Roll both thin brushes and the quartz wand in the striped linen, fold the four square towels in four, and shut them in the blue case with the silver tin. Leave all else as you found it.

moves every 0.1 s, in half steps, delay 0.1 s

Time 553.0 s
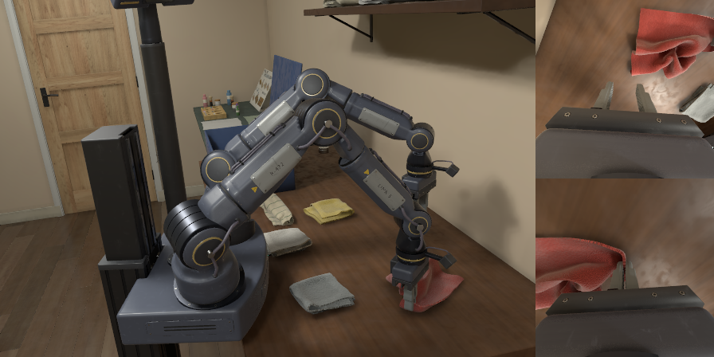C520 R572674490500600500439500421003e522555487 L594644549500600500432500427041e528551574

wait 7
R498498499500498500500 L499500496
R498498499500494500500 L500502492
R497498497500490500500 L503504487
R499496494500486500500 L504504484
R498494492500480500500 L505506480
R498494492500476500500 L507508478
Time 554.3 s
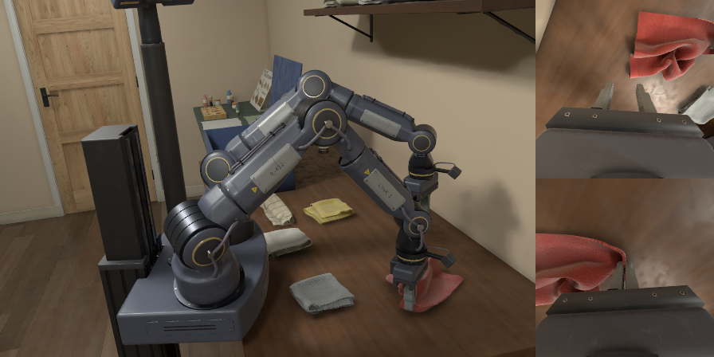C520 R572673490500600500444500417003e522554486 L595645547500600500432500427041e529553573

R498494492500476500500 L508508475
R498494490500476500500 L508510475
R498494490500476500500 L508508475
R498494492500476500500 L508508475
R498494492500476500500 L508508475
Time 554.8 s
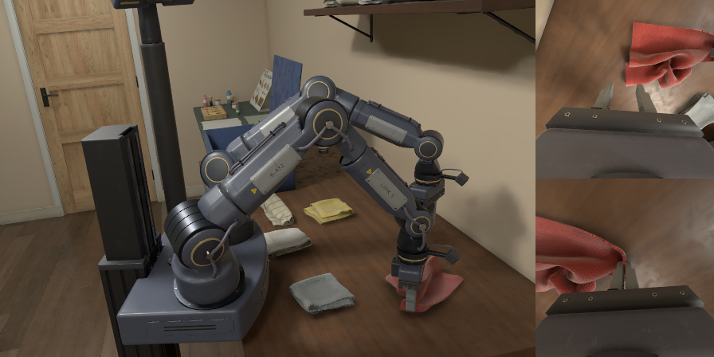C520 R572672488500600500463500407003e522553482 L598648541500600500432500427041e532556569

R498494490500476500500 L508510475
R498494490500476500500 L507510478
R498494492500476500500 L508508475
R498496492500476500500 L508508475
R498496492500476500500 L508508475
